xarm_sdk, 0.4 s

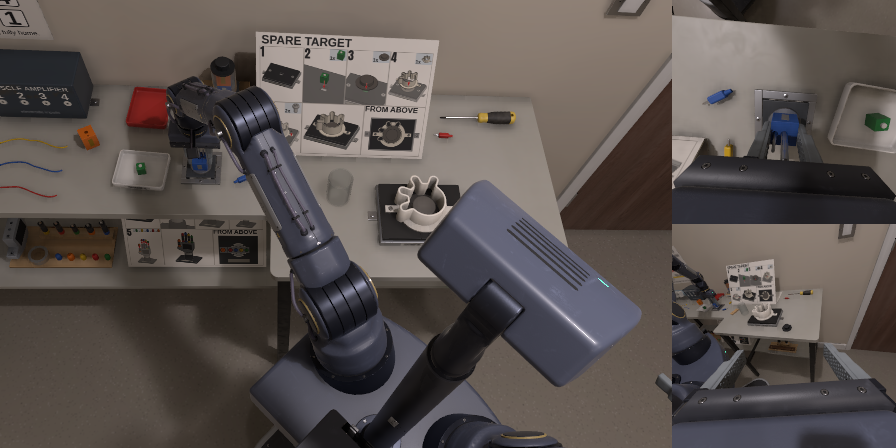R 356 -296 343, 36 81 -46, 88 -45 -11, 110. L 169 733 41, 0 0 -100, -71 71 0, 33. Base. Camera -274 3 1236, 40 28 -87, 69 -72 9
right.set_servo_cartesian([355.6, -296.2, 342.7, -167.0, -61.9, 51.3])
right.set_gripper_position(850)
left.set_servo_cartesian([168.8, 733.1, 41.0, 180.0, 0.3, -134.8])
left.set_gripper_position(256)
base.move(0.0, 0.0, 0.0)

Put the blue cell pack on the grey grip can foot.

right.set_servo_cartesian([355.8, -295.5, 342.9, -167.0, -62.0, 51.4])
left.set_servo_cartesian([169.0, 732.9, 38.0, 180.1, 0.3, -134.9])
left.set_gripper_position(448)
